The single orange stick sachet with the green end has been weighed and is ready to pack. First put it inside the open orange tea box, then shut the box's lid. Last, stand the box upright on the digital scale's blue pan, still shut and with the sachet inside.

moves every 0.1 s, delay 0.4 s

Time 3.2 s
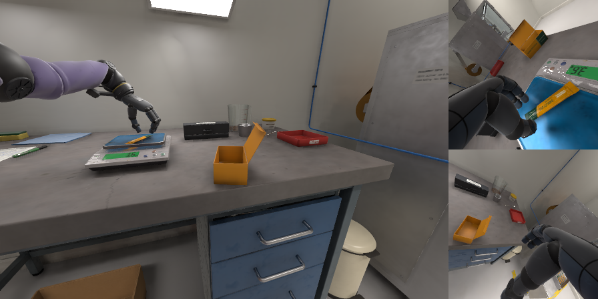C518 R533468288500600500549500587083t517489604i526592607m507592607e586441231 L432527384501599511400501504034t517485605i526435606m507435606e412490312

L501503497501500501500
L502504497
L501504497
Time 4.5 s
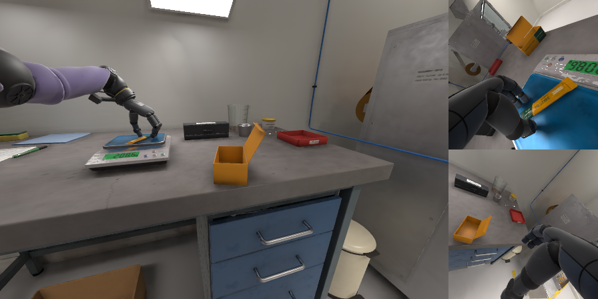C518 R533468288500600500549500587083t517489604i526592607m507592607e586441231 L432531384500599512400500504034t517485605i526435606m507435606e412492311

Lt500499500i500501500m500501500
Lt500488500i500512500m500512500
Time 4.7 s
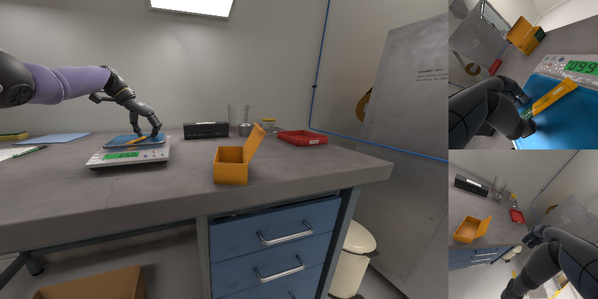C518 R533468288500600500549500587083t517489604i526592607m507592607e586441231 L432531384500599512400500504034t517485605i526435606m507435606e412492311

hold
Lt500498500i500501500m500501500
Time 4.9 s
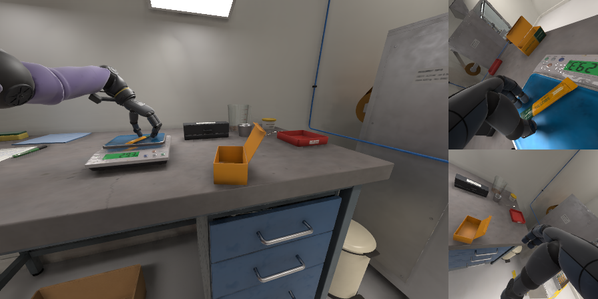C518 R533468288500600500549500587083t517489604i526592607m507592607e586441231 L432531384500599512400500504034t517485605i526435606m507435606e412492311

Lt500498500i500500499m500499500
Lt500498500i500501500m500500499
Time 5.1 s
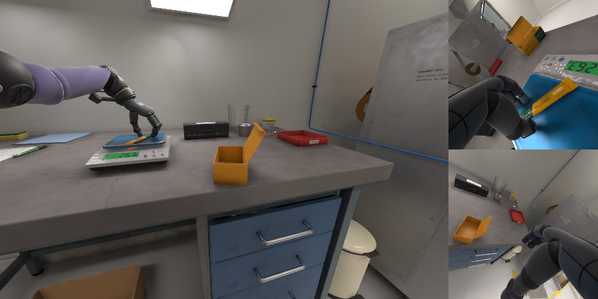C518 R533468288500600500549500587083t517489604i526592607m507592607e586441231 L432531384500599512400500504034t517484605i526435606m507435606e412492311

L500498498m500503500
Lt500497499i500503500m500502500
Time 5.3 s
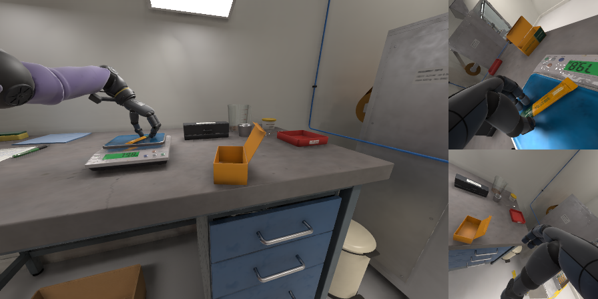C518 R533468288500600500549500587083t517489604i526592607m507592607e586441231 L432531384500599512400500504018t517477606i526444607m507444607e412492311

Lm500501500
L501498495500499500500t500498500i500502500
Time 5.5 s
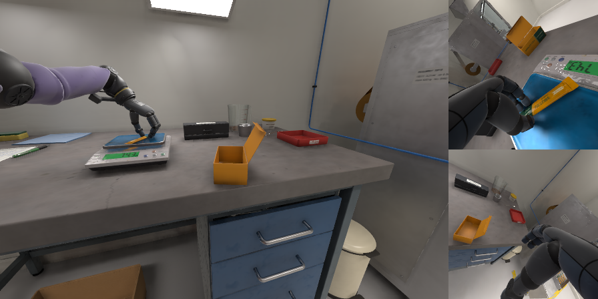C518 R533468288500600500549500587083t517489604i526592607m507592607e586441231 L432531384500599512400500504019t517477606i526442606m507442606e412492311

L500498492500498500500t500499500
L499499487500496500500i500501500
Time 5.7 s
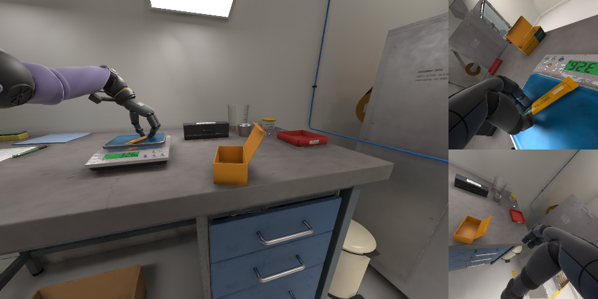C518 R533468288500600500549500587083t517489604i526592607m507592607e586441231 L432531384500599512400500503015t517475606i526444606m507444606e412492311

L499498482500494500500t500499500i500501500m500501500
L499498479500493500500
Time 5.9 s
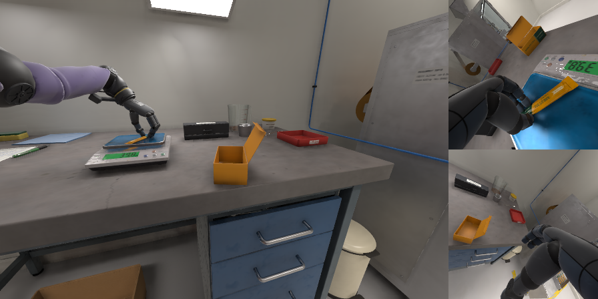C518 R533468288500600500549500587083t517489604i526592607m507592607e586441231 L432531384500599512400500503013t517473605i526445606m507445606e412492311

L499498479500492499500i500501500
L499498479500492499500t500499500i500501500
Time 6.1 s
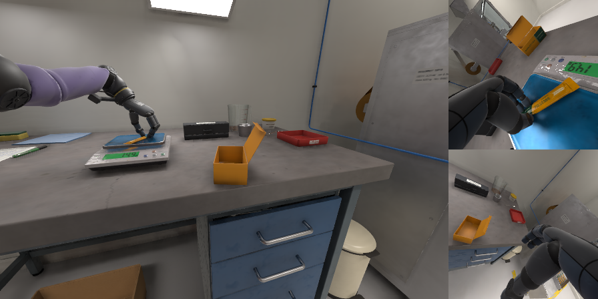C518 R533468288500600500549500587083t517489604i526592607m507592607e586441231 L432531383500599511400500502011t517473605i526446606m507446606e410494310

L499498480500493500500i500501500
L499498483499494500500
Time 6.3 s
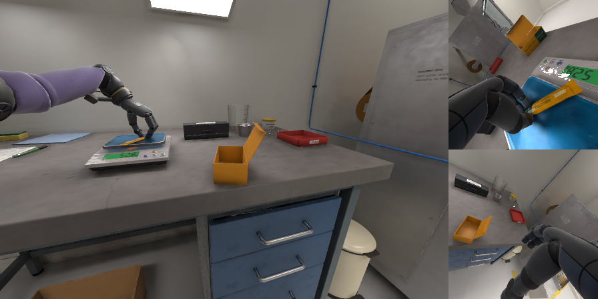C518 R533468288500600500549500587083t517489604i526592607m507592607e586441231 L431531380499599512400499498011t517472605i526446606m507446606e404499306

L500498487499496500500i500501500
L500498492500497500500t500501500i500499500m500499500
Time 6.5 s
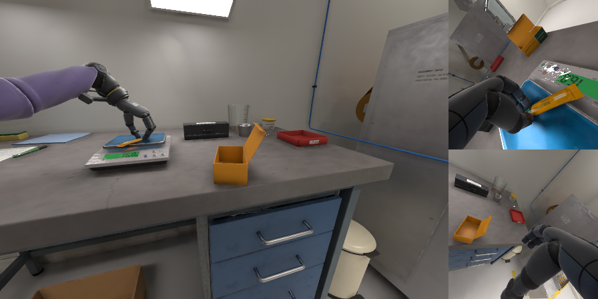C518 R533468288500600500549500587083t517489604i526592607m507592607e586441231 L431531376499599512400500491010t517472605i526447606m507447606e398503302

Lt500506500i500494500m500494500
L500496496t500512500i500489500m500489500
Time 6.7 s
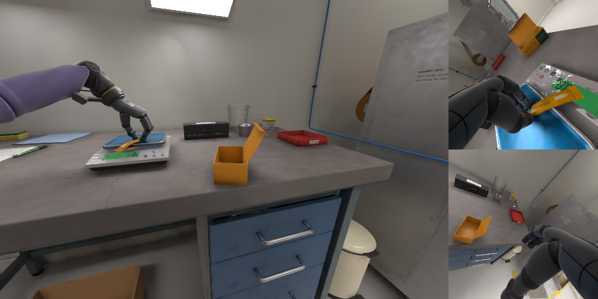C518 R533468288500600500549500587083t517489604i526592607m507592607e586441231 L431531372498599512401500486009t517471605i526447606m507447606e393505298

L501493493t500512500i500489500m500489500
L501493489501502500500
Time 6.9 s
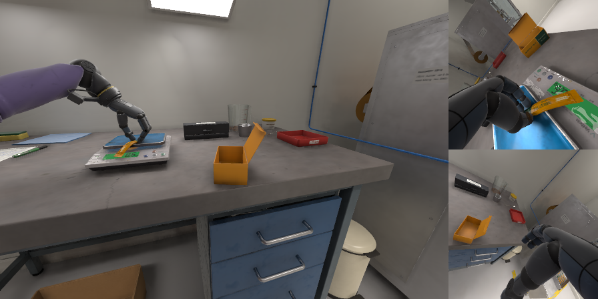C518 R533468288500600500549500587083t517489604i526592607m507592607e586441231 L431531369497599511402499482009t517471605i526447606m507447606e391506296

L500496487502504500500
L500498484504506500500
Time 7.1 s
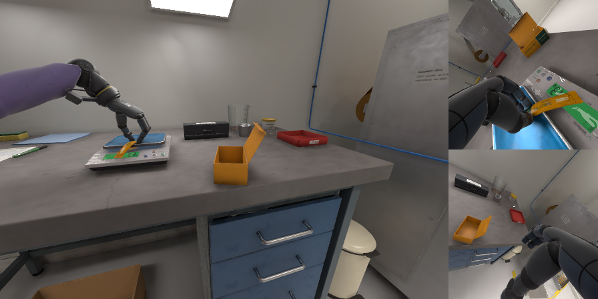C518 R533468288500600500549500587083t517489604i526592607m507592607e586441231 L431531369497599511402499481011t517472605i526446606m507446606e390506295

L501499478505509500500
L501499477505509501500
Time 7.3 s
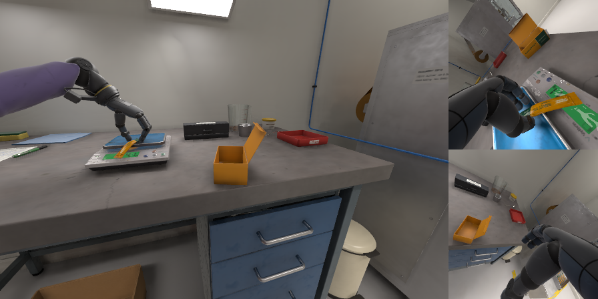C518 R533468288500600500549500587083t517489604i526592607m507592607e586441231 L431530368497599511402499481027t517480605i526438606m507438606e389506294

L501499482504507501500
L501498489503504500500
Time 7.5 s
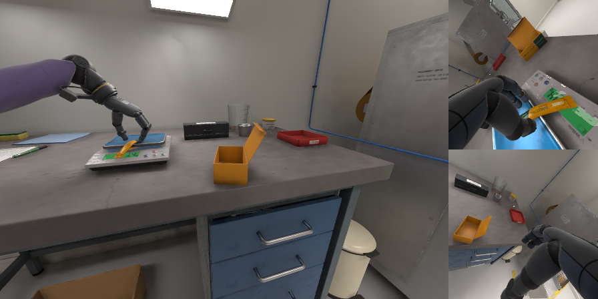C518 R533468288500600500549500587083t517489604i526592607m507592607e586441231 L431529365498599513401500484033t517484605i526435606m507435606e387506293

L501499495501502500500
L500499498
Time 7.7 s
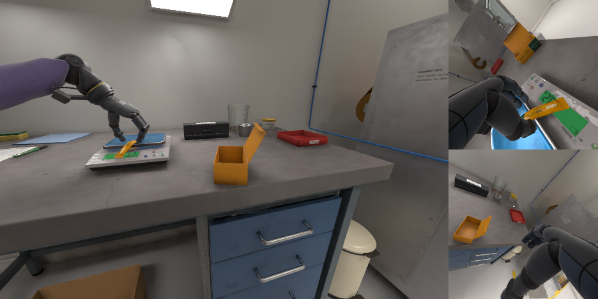C518 R533468288500600500549500587083t517489604i526592607m507592607e586441231 L431529361498599517401500490034t517484605i526435606m507435606e383506290

hold
L500498498
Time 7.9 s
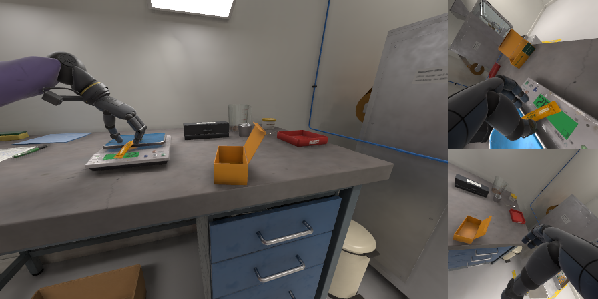C518 R533468288500600500549500587083t517489604i526592607m507592607e586441231 L431529358499598520400500495034t517484605i526435606m507435606e381506287

hold
hold
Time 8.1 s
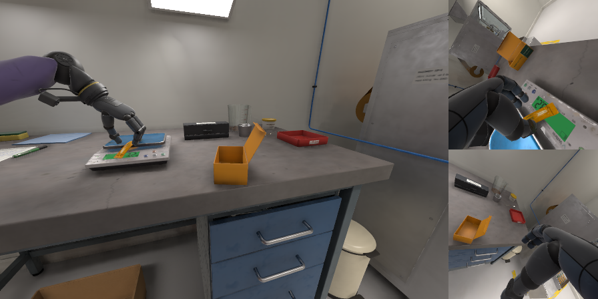C518 R533468288500600500549500587083t517489604i526592607m507592607e586441231 L431529357499598521400500497034t517484605i526435606m507435606e380506286

L500497497
hold
L500498497
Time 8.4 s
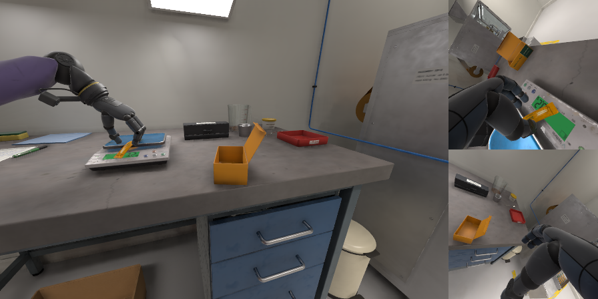C518 R533468288500600500549500587083t517489604i526592607m507592607e586441231 L431529357499598521400500497034t517484605i526435606m507435606e380506286

hold
hold
L498498499500503500500
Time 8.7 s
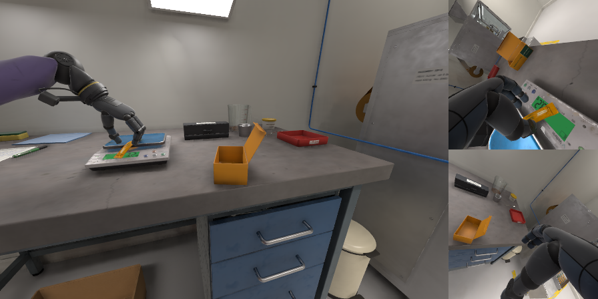C518 R533468288500600500549500587083t517489604i526592607m507592607e586441231 L431529357499598521400500497034t517484605i526435606m507435606e380506286

L497499499500506499500
L496502499500508499500
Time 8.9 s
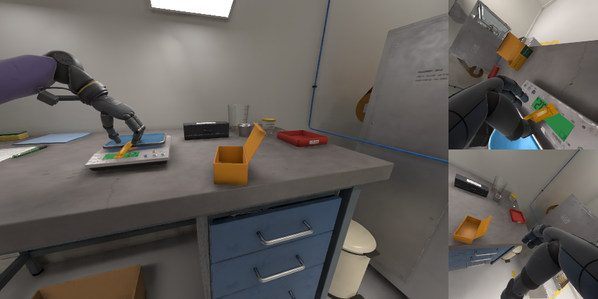C518 R533468288500600500549500587083t517489604i526592607m507592607e586441231 L431529356499598521400500497034t517484605i526435606m507435606e380506286

L495505499501509500500
L497508498501506500500
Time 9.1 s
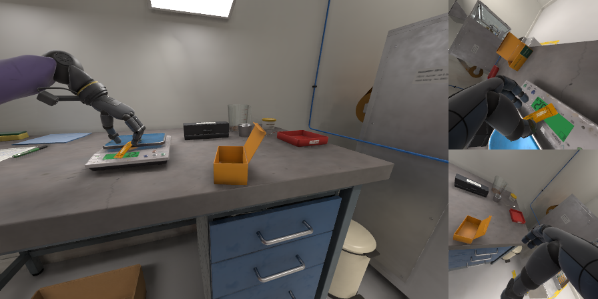C518 R533468288500600500549500587083t517489604i526592607m507592607e586441231 L431529356499598521400500497034t517484605i526435606m507435606e380506286

L499510498500503500500
L500508498
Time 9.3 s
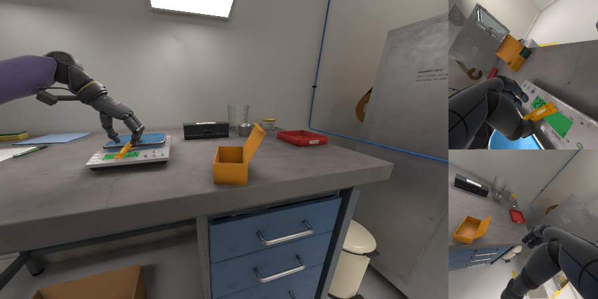C518 R533468288500600500549500587083t517489604i526592607m507592607e586441231 L430529356500598521400500501034t517484605i526435606m507435606e380506287

L500505499
L500502499
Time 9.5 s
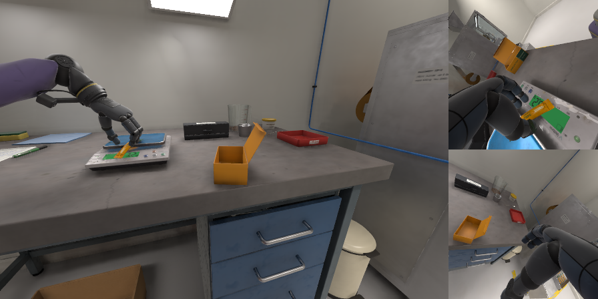C518 R533468288500600500549500587083t517489604i526592607m507592607e586441231 L429530357502598521400500508034t517484605i526435606m507435606e381506287

hold
hold
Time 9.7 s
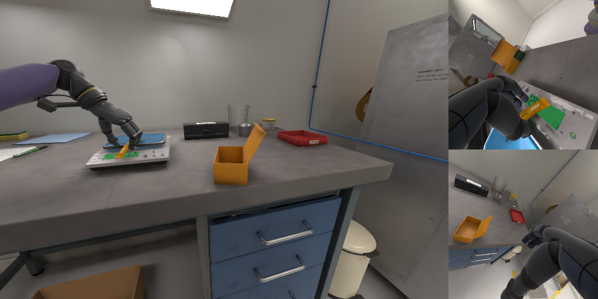C518 R533468288500600500549500587083t517489604i526592607m507592607e586441231 L429533356503598521401501511034t517484605i526435606m507435606e381507287

Lt500495500i500504500m500504500
hold
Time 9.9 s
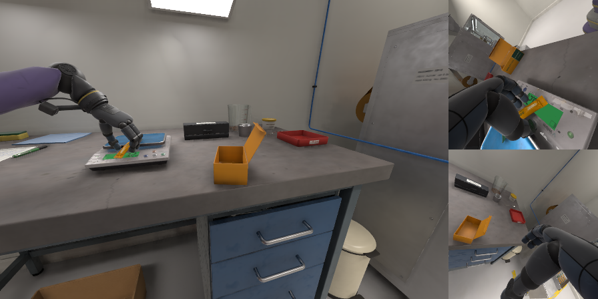C518 R533468288500600500549500587083t517489604i526592607m507592607e586441231 L429534357503598521401500511034t517484605i526435606m507435606e382508287

Li500504500m500504500
Lt500496500i500504500m500504500
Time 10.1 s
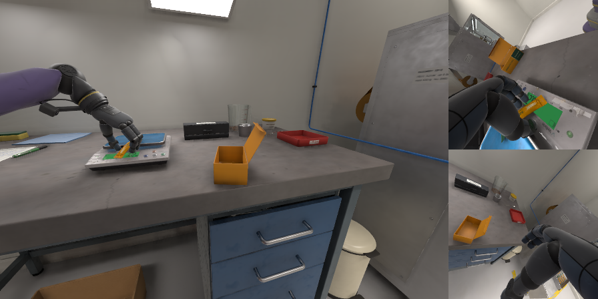C518 R533468288500600500549500587083t517489604i526592607m507592607e586441231 L429535357503598521401500511034t517484605i526435606m507435606e382508287

Lt500496500i500504500m500504500
Li500504500m500504500
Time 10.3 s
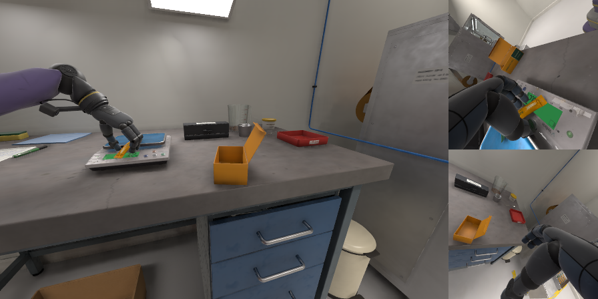C518 R533468288500600500549500587083t517489604i526592607m507592607e586441231 L429535357503598521401500511033t517484605i526435606m507435606e382508287

Lt500496500i500504500m500504500
Lt500496500i500504500m500504500
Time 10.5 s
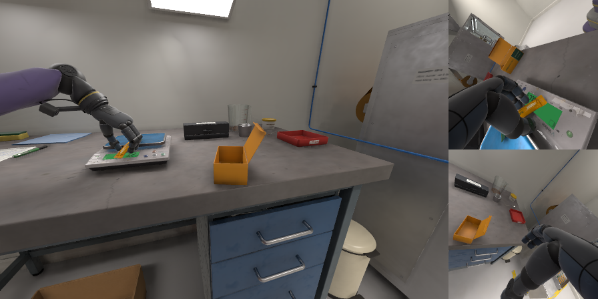C518 R533468288500600500549500587083t517489604i526592607m507592607e586441231 L429535357502598521401500511027t517481605i526438606m507438606e382508287

L501498498t500496500i500504500m500504500
L501497498t500495500i500504500m500504500
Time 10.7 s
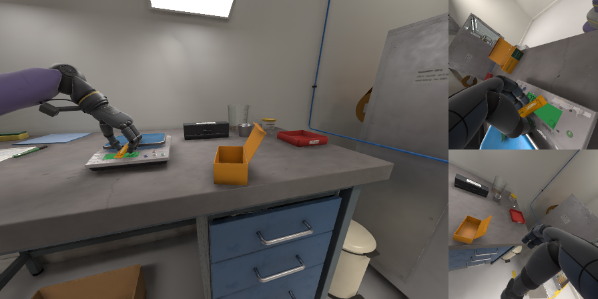C518 R533468288500600500549500587083t517489604i526592607m507592607e586441231 L429535357502598521401500511024t517480605i526441606m507441606e382508287

L501493498t500495500i500504500m500504500
L501487498t500495500i500504500m500504500
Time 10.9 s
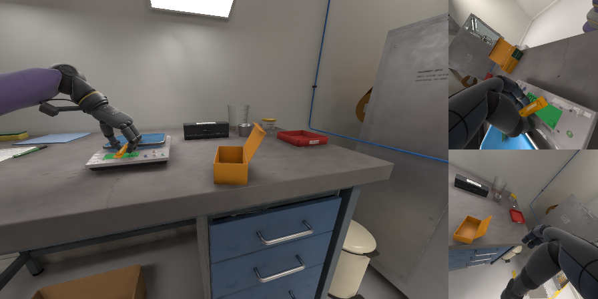C518 R533468288500600500549500587083t517489604i526592607m507592607e586441231 L429535357502598521401500511020t517479606i526443606m507443606e382508287

L503479498t500495500i500504500m500504500
L506471497t500495500i500504500m500504500
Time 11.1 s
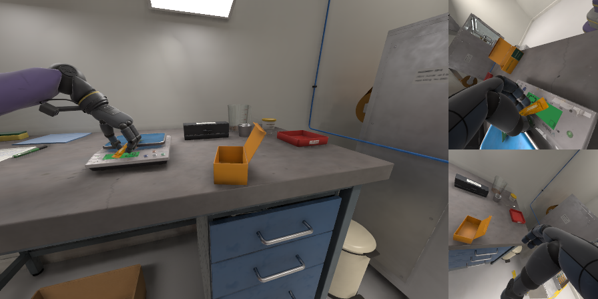C518 R533468288500600500549500587083t517489604i526592607m507592607e586441231 L429535357503598521401500511016t516477606i526445606m507445606e382508287

L506470497t500495500i500505500m500505500
L505476497t500495500i500505500m500505500
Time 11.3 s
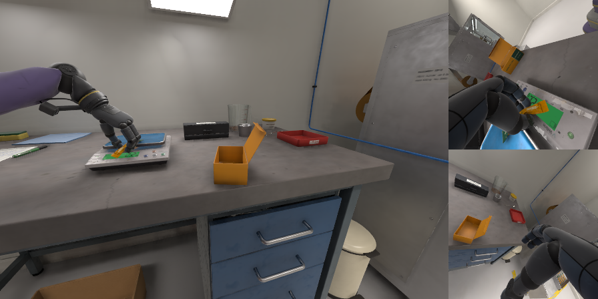C518 R533468288500600500549500587083t517489604i526592607m507592607e586441231 L429534356503598521401500511011t517474606i526448606m507448606e382508287

L503485498t500494500i500505500m500505500
L502493498t500494500i500505500m500505500
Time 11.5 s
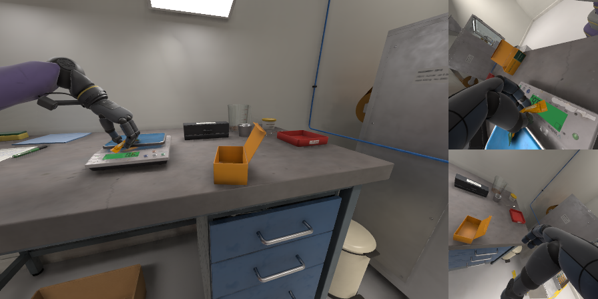C518 R533468288500600500549500587083t517489604i526592607m507592607e586441231 L430530356503598521401500511006t517471606i526450606m507450606e382506288

L501497498t500495499i500506499m500506499
Lt501492497i500505497m500504498
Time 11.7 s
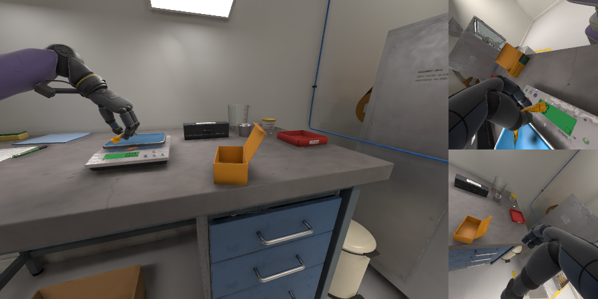C518 R533468288500600500549500587083t517489604i526592607m507592607e586441231 L431523356503598521401500511001t517469606i526452606m507452606e382504289

Lt501489497i500507497m500505498
hold
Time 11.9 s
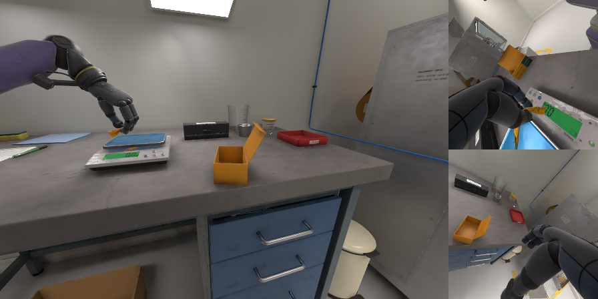C518 R533468288500600500549500587083t517489604i526592607m507592607e586441231 L432520356503598521401500511000t517468607i526454607m507454607e382503290

hold
hold
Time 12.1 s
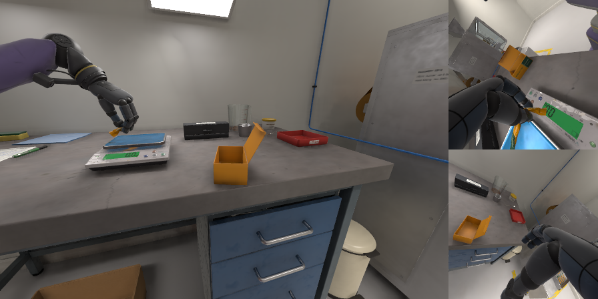C518 R533468288500600500549500587083t517489604i526592607m507592607e586441231 L432520356503598521401500511000t516469607i526454608m507454608e382503290

hold
hold
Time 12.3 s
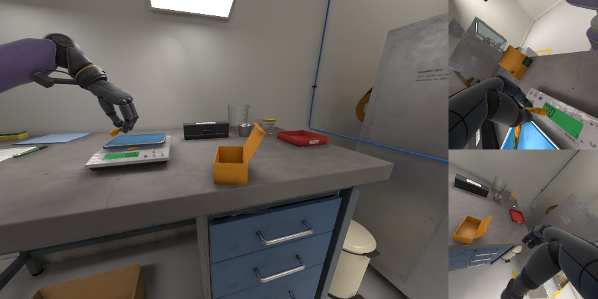C518 R533468288500600500549500587083t517489604i526592607m507592607e586441231 L432520356503598521401500511000t517469607i526455608m507455608e382503290

hold
hold
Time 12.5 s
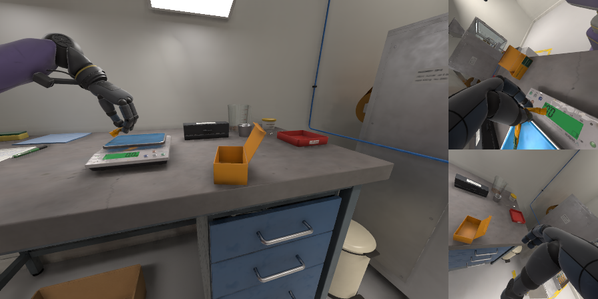C518 R533468288500600500549500587083t517489604i526592607m507592607e586441231 L432520356503598521401500511000t517468607i526454608m507454608e382503290

hold
hold
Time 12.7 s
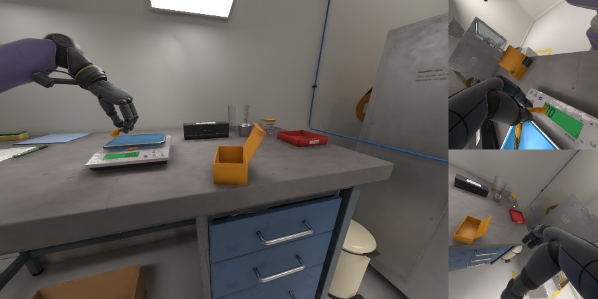C518 R533468288500600500549500587083t517489604i526592607m507592607e586441231 L432520356503598521401500511000t517468607i526454608m507454608e382503290

hold
L508498497499500501500
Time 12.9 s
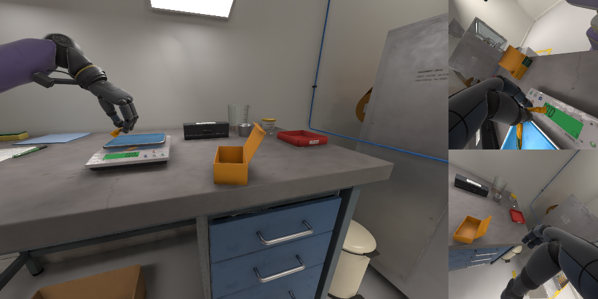C518 R533468288500600500549500587083t517489604i526592607m507592607e586441231 L432520356503598521401500511000t517468607i526454608m507454608e382503290

L517497495496501501500
L531495492493501501500
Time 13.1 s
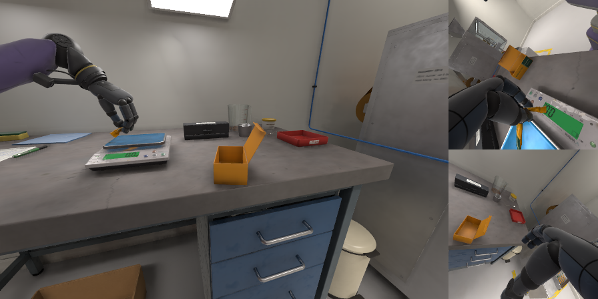C518 R533468288500600500549500587083t517489604i526592607m507592607e586441231 L432520356503598521401500511000t517468607i526454608m507454608e382503290

L543494490491502501500
L552493488490503502500
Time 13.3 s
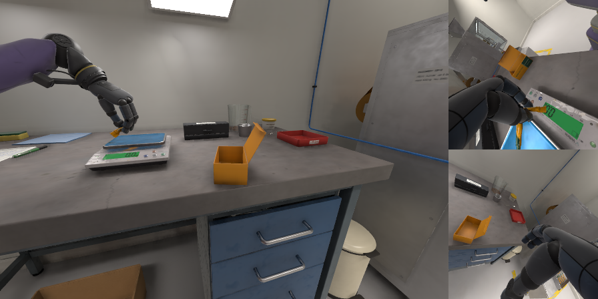C518 R533468288500600500549500587083t517489604i526592607m507592607e586441231 L432520356503598521401500511000t517468607i526454608m507454608e382503290

L555493487489503502500
L556493487488503502500
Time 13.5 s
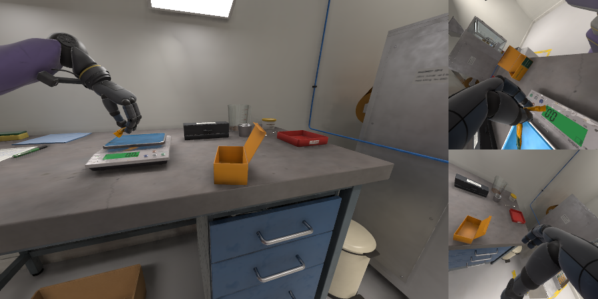C518 R533468288500600500549500587083t517489604i526592607m507592607e586441231 L435520355502598518401500511000t517468607i526454608m507454608e385503292

L556494488488503502500
L557494487488503502500
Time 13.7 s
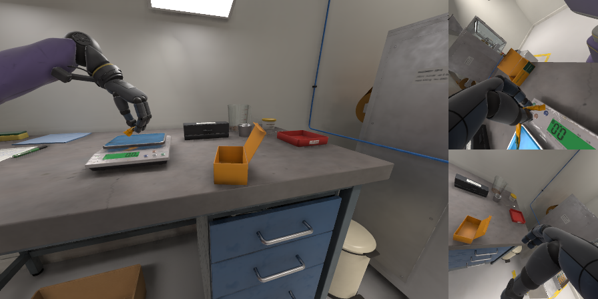C518 R533468288500600500549500587083t517489604i526592607m507592607e586441231 L444519353501599511401500513000t517468607i526454608m507454608e390504296

L556494487488503502500e545492515
L553495488489502501500e541488513
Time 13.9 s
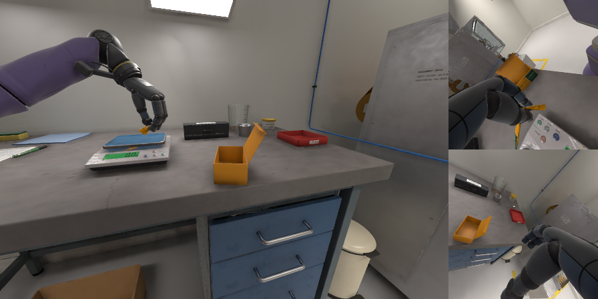C518 R533468288500600500549500587083t517489604i526592607m507592607e586441231 L456518351500600503401499515000t517468607i526454608m507454608e399505301

L549497489491502501500
L543501489493501501500
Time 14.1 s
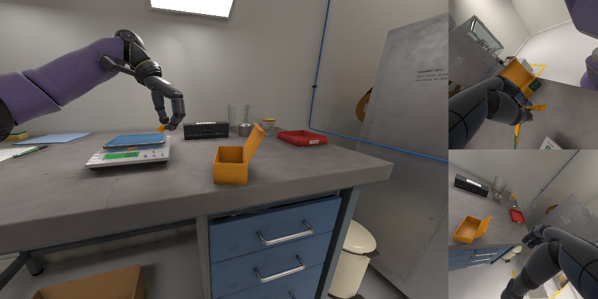C518 R533468288500600500549500587083t517489604i526592607m507592607e586441231 L469517348498600493402499518000t517468607i526454608m507454608e409506306

L536503490495501501500
L525502493
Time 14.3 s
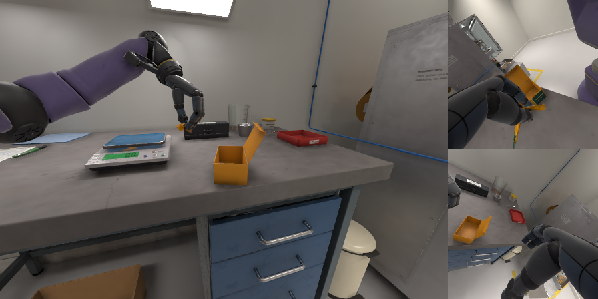C518 R533468288500600500549500587083t517489604i526592607m507592607e586441231 L481516345496599484402499520000t517468607i526454608m507454608e419504309

L516501495499500500500
L507500497
